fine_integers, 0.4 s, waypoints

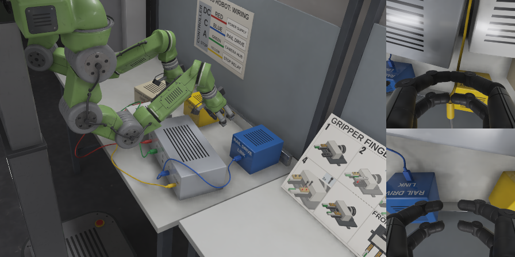R 566 -199 955, 50 0 -87, -3 100 -1, 20, tips 18 -18 131, 18 18 131, -18 18 131, -18 -18 131. L 476 -42 979, 28 -14 -95, -4 99 -16, 0, tips 19 4 131, 18 -5 132, -18 -8 129, -18 8 129. Base. Camera -193 -1110 1726, 46 67 -57, 85 -53 7
56586,-19939,95502,-416,26227,-59,2040,1843,-1817,13115,1842,1823,13079,-1842,1801,13104,-1842,-1782,13114,47637,-4213,97912,-831,28474,-2185,0,1889,429,13114,1842,-497,13194,-1842,-798,12926,-1842,786,12910,0,0,0

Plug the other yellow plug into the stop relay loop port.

56646,-19836,95480,-417,26240,-63,2045,1843,-1822,13107,1842,1834,13072,-1842,1812,13098,-1842,-1792,13107,47706,-4113,97897,-831,28477,-2195,0,1868,-1197,11793,1842,2174,11018,-1842,1402,11278,-1842,-1379,11281,479,155,0
